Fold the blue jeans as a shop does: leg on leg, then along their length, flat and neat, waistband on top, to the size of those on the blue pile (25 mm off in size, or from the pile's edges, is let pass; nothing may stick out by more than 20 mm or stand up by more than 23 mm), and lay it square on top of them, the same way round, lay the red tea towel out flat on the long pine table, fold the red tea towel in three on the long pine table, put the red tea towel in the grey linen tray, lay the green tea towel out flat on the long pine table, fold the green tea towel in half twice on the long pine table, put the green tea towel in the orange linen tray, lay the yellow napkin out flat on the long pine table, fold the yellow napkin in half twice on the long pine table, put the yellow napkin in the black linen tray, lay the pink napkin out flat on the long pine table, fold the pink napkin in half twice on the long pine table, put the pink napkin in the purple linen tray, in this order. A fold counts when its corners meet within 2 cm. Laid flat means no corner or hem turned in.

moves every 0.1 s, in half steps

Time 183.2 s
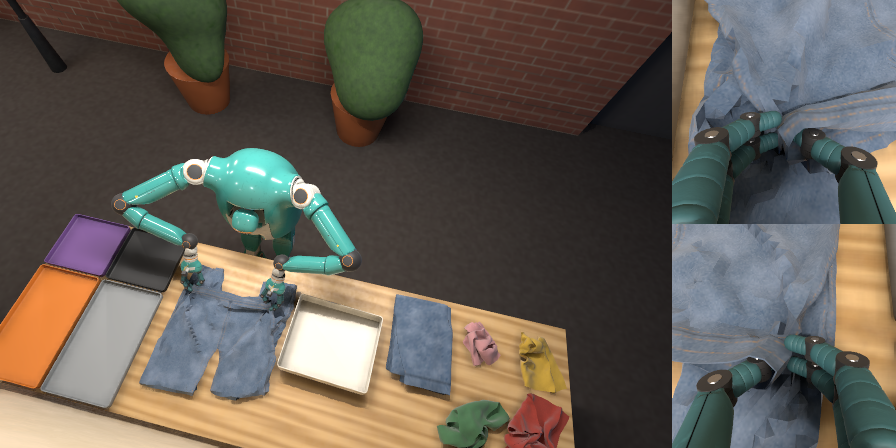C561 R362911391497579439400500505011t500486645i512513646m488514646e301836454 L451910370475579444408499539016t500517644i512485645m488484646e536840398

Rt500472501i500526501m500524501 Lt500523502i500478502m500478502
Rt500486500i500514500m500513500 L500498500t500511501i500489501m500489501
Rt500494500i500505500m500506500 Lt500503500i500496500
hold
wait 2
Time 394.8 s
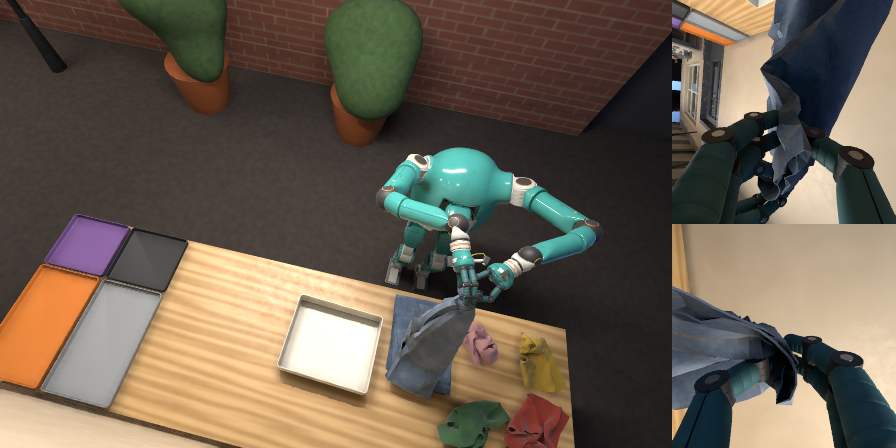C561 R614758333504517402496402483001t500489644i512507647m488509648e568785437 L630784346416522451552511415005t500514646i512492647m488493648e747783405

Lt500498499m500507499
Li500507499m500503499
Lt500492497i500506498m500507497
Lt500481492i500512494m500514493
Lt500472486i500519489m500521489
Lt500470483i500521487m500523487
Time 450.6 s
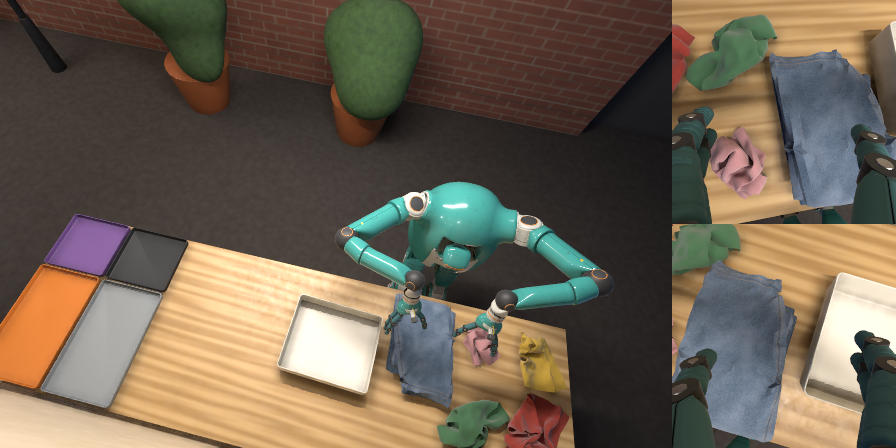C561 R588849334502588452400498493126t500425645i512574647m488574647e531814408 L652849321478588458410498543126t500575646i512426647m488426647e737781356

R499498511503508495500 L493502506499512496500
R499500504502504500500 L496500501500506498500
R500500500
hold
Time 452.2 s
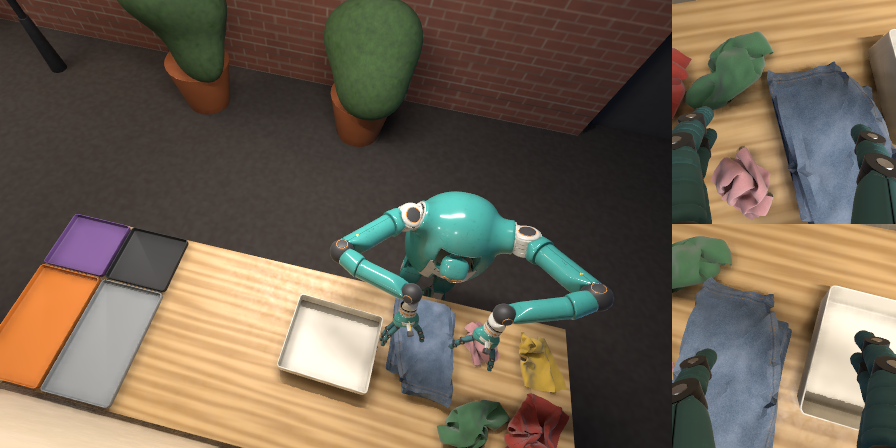C561 R584849322502588453400500496126t500425645i512574647m488574647e526813394 L647849308478588459412500547126t500575646i512426647m488426647e732781343

hold
hold
hold
hold
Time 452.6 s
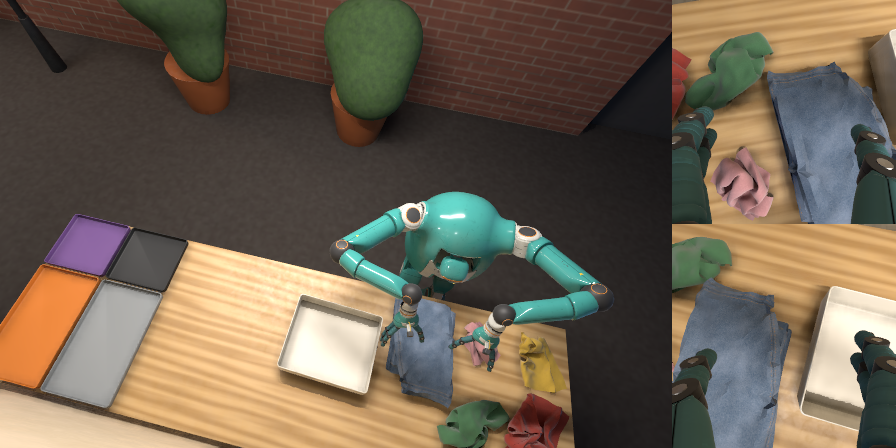C561 R584849322502588453400499496126t500425645i512574647m488574647e526813394 L647849308478588459412500547126t500575646i512426647m488426647e732781343

hold
R499514488501500494500t500508500i500492500m500492500 L500512490503500505500t500493500i500508500m500508500
R501530477503500485500t500513500i500488500m500488500 L501526479509500512500t500488500i500512500m500512500
R502552465507500476500t500512500i500489500m500489500 L504548464517500519500i500511500m500511500
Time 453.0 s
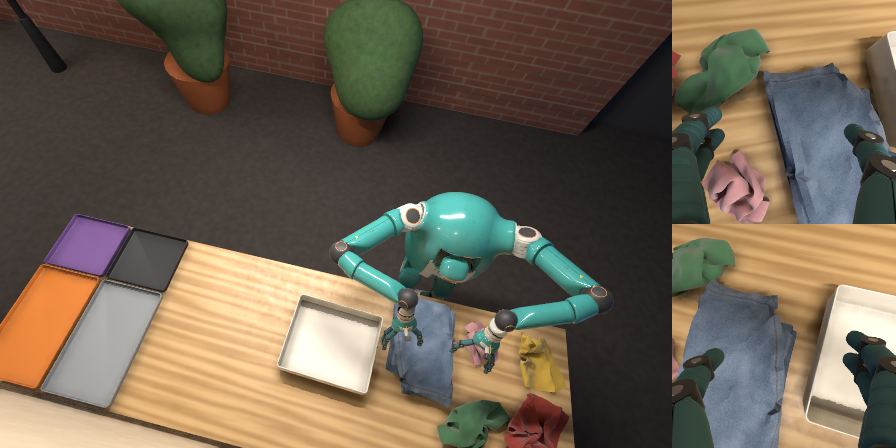C561 R584854318508589455400507496112t500435646i512565647m488564647e525816394 L647853305472589463412492547113t500566646i512435647m488435647e734784342

R502566456507500470500t500509500i500490500m500489500 L505562452520502524500t500491499i500511499m500510499
R501572451509498467500t500506500i500489500m500489500 L504572446522502526500t500494500i500511500m500511500
R496568450508498465500t500506500i500489500m500489500 L499572445523502527500t500494500i500511500m500511500
R496570450508500465500t500506500i500489500m500489500 L496570448521500528500t500494500i500512500m500512500
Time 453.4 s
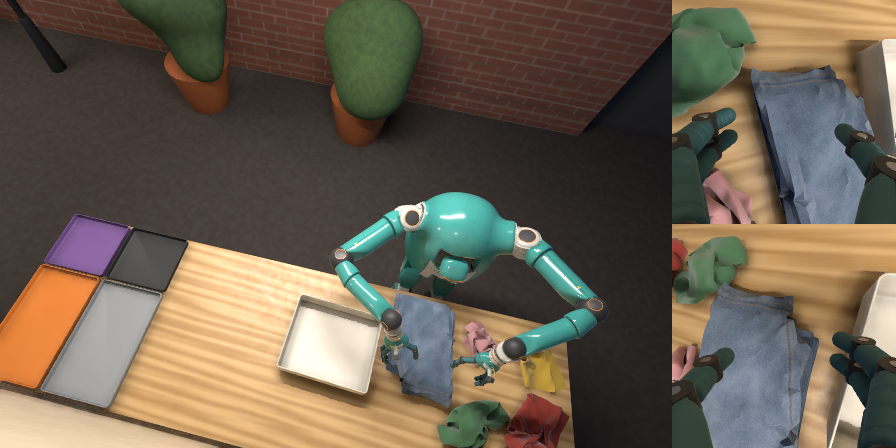C561 R584869308531587461405532497091t500444646i512552647m488551647e526827393 L647869294455587479416468544093t500558646i512448647m488448647e738798338

R498574449506500466500t500506500i500489500m500489500 L498570449521500528500t500493500i500512500m500511500
R501576451506500466500t500507500i500489500m500489500 L501570452523502527500t500493500i500512500m500511500
R503578452508500465500t500508500i500489500m500489500 L503570452522502526500t500492500i500512500m500512500
R503576452509500467500t500509500i500489500m500488500 L501572451521500526500t500491500i500511500m500512500
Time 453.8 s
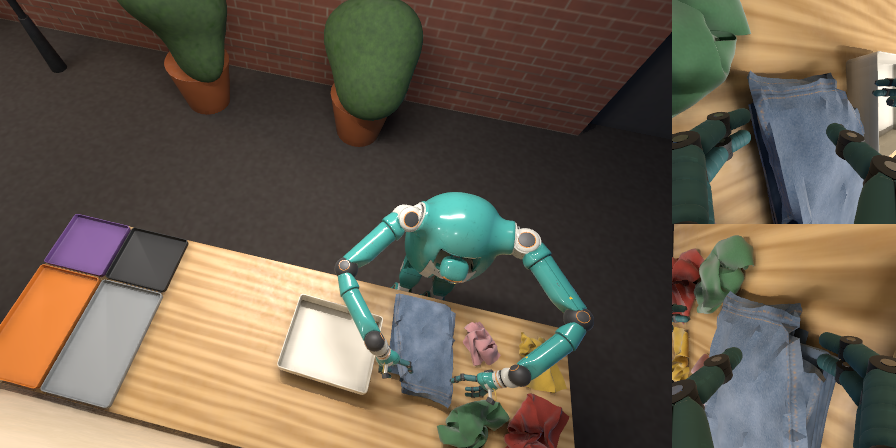C561 R585885297553578467417556499070t500452646i512540647m488539647e532841389 L646883284439579493425445537070t500549646i512462647m488462647e738818335

R503574452507500468500t500509500i500495500m500495500 L499572451521500526500t500491500i500505500m500505500
R501560461504502474500t500509500i500495500m500495500 L501558461517502521500t500491500i500504500m500505500
R500542473504502483500t500510500i500496500 L503538470510500516500t500491500
R499518488502500491500t500502499i500496499m500496499 L503516485504500509500t500498499i500503499
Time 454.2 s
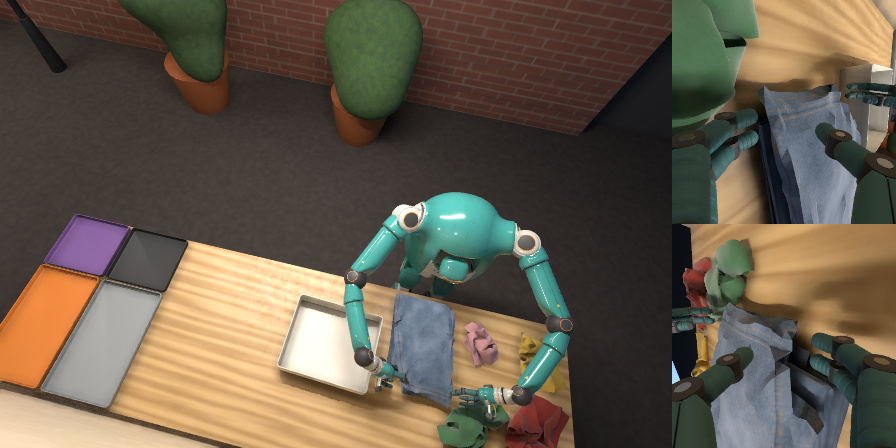C561 R586896290566569470428569502053t500463646i512533647m488533647e542850382 L647894276428569502435431530054t500538646i512467647m488467647e731835334

R499506496t500510498i500489498m500489498 L501508498t500490498i500510498m500510498
Rt500502500i500498500m500498500 Lt500498500i500501500m500501500
R500502500t500510499i500494499m500494499 Lt500490499i500506500m500506499
Rt500500501i500504501m500505501 Lt500499501i500496501m500496501
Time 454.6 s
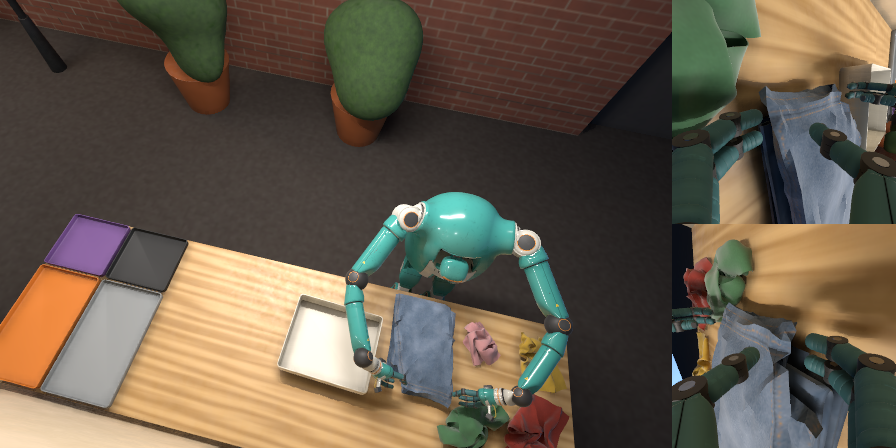C561 R586897290566569470428569502040t500470645i512527646m488527646e543851381 L647895276427569502435430531042t500531645i512473646m488472646e731837334

hold
R502502500t500491501i500510501m500511501 L498502499t500508500i500490500m500490500
R504504499i500508500 L493506497t500507500m500492500
R509512496 L489512498i500494500
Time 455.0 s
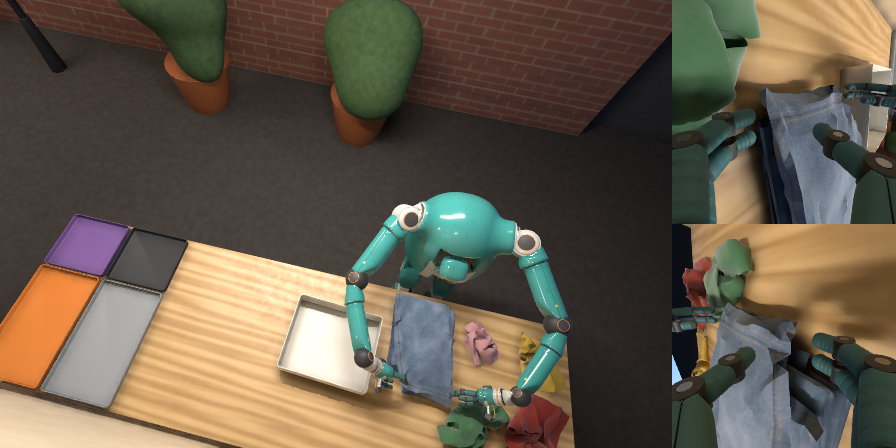C561 R587897289566569470428569502056t500463646i512536647m488536647e543851381 L646895276427569502435430531056t500537645i512464646m488464647e730837334

R515518492 L485520497
R518520490 L481524496
R520518489 L477524497
R520520491 L479524497
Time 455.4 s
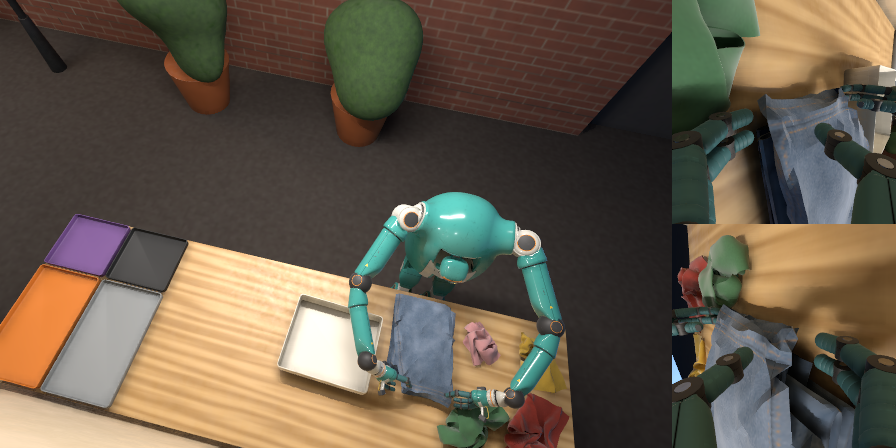C561 R591902287566569470428569502059t500462646i512537647m488537647e547853379 L641900275427569502435430531059t500538646i512463646m488463647e725840334

R519520492 L479524499
R518520490 L479524499
R520520489 L479524497
R519520492 L481520496
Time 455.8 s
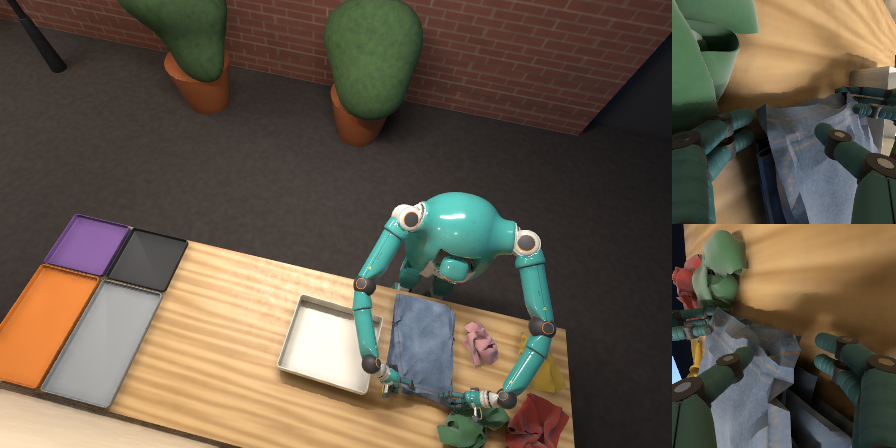C561 R595906285566569470428569502059t500462646i512537647m488537647e551854377 L637906275427569502435430531059t500538646i512463646m488463647e719844334

R513516493 L485514497
R507510494 L491508498
R503504497
L500502500
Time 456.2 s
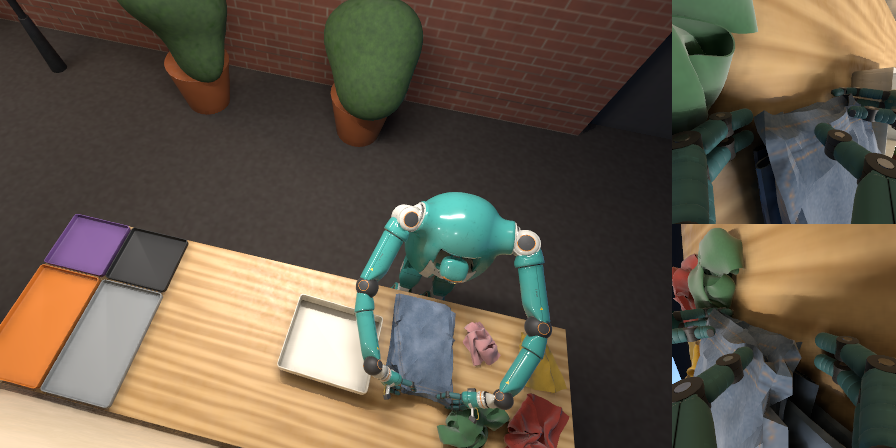C561 R596908284566569470428569502059t500461646i512537647m488537647e554855375 L635907274427569502435430531059t500538646i512463646m488463647e715845334

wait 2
Rt500505500i500495500m500495500 Lt500495500i500505500m500505500
hold
Rt500505500i500495500m500495500 Lt500495500i500505500m500505500
Rt500505500i500495500m500494500 Lt500495500i500505500m500505500
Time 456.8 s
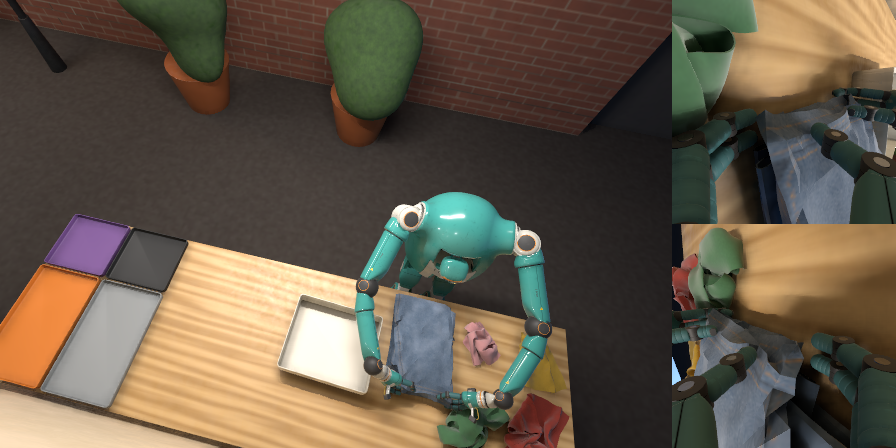C561 R596908284566569470428569502051t500465646i512533647m488533647e554855375 L635907274427569502435430531050t500534646i512467647m488467647e716845334

Rt500505500i500495500m500494500 Lt500495500i500505500m500505500
Rt500506500i500495500m500494500 Lt500495500i500505500m500505500
Rt500506500i500495500m500494500 Lt500495500i500505500m500505500
Rt500506500i500495500m500494500 Lt500495500i500505500m500505500
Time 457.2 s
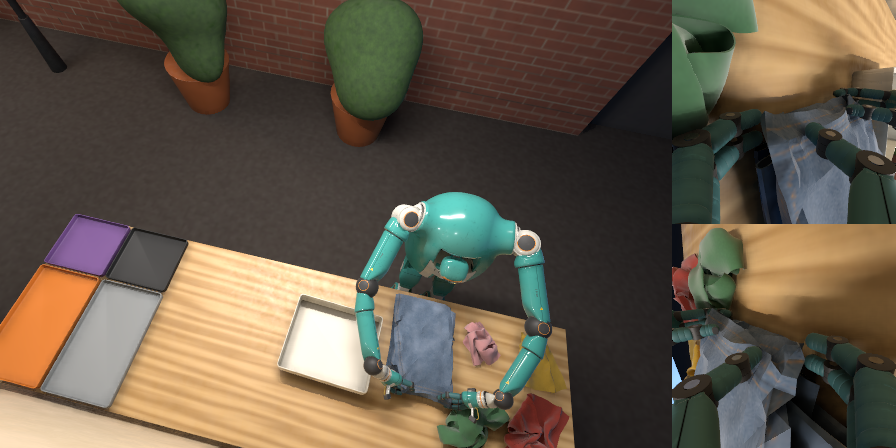C561 R596908284566569470428569502039t500471646i512528647m488527647e554855375 L635907274427569502435430531039t500528646i512472647m488472647e716845334

Rt500506500i500495500m500494500 Lt500495500i500505500m500505500
Rt500506500i500495500m500494500 Lt500495500i500505500m500505500
Rt500506500i500495500m500494500 Lt500495500i500505500m500505500
Rt500507500i500495500m500494500 Lt500495500i500505500m500505500
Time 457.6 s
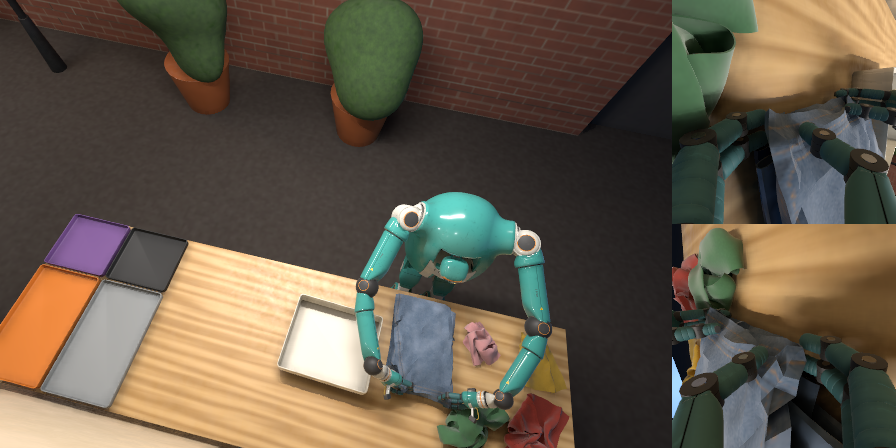C561 R596908284566569470428569502027t500477646i512522647m488520647e554855375 L635907274427569502435430531028t500522646i512478647m488478647e716845334

Rt500507500i500495500m500494500 Lt500495500i500505500m500505500
Rt500507499i500495500m500494500 Lt500495500i500505500m500505500
Rt500507499i500495500m500494500 Lt500495500i500505500m500505500
Rt500507499i500495500m500494499 Lt500495500i500505500m500505500
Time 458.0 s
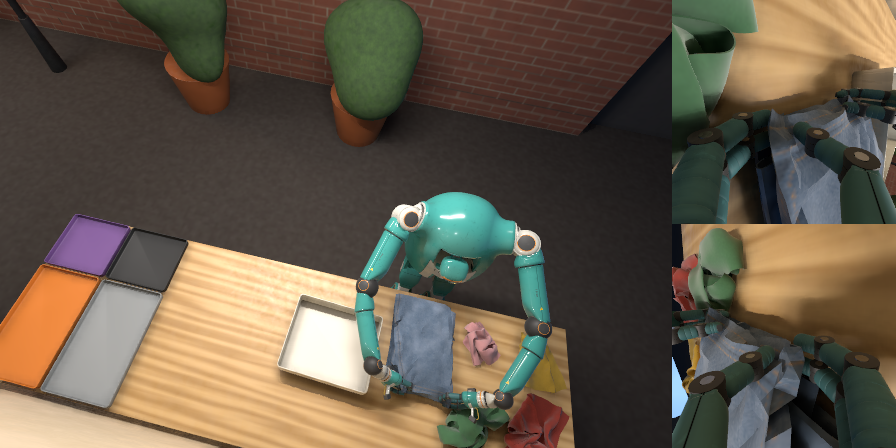C561 R596908284566569470428569502015t500483646i512517647m488513647e554855375 L635907274427569502435430531017t500517646i512483647m488484647e716845334

Rt500506499i500494499m500493499 Lt500494500i500506500m500505500
Rt500506500i500494500m500493500 Lt500494500i500506500m500505500
Rt500506500i500495500m500494500 Lt500494500i500506500m500505500
Ri500495500m500494500 Lt500494500i500506500m500506500
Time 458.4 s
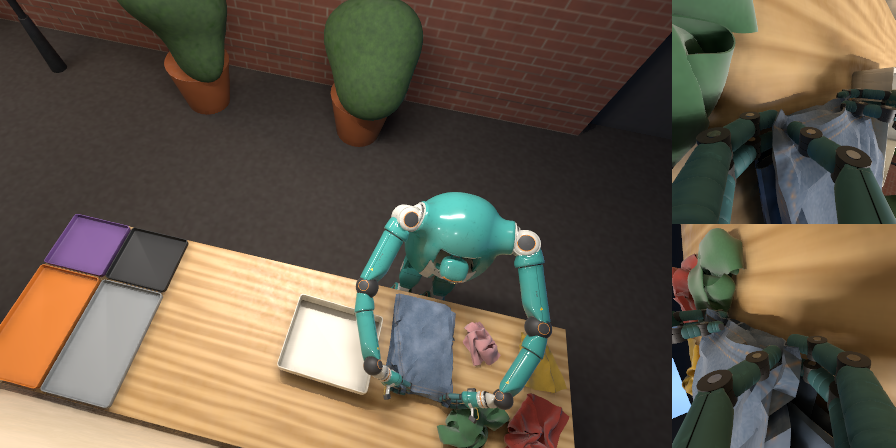C561 R596908284566569470428569502003t500489646i512511647m488508648e554855375 L635907274427569502435430531006t500511646i512488647m488489647e716845334

Rt500506499i500495500m500493499 Lt500493499i500506499m500506499
Rt500507499i500494500m500493499 Lt500493499i500507499m500507499
Rt500507499i500494500 Lt500497499i500507499m500508499
Rt500502499i500494500m500496498 Li500507499m500503499
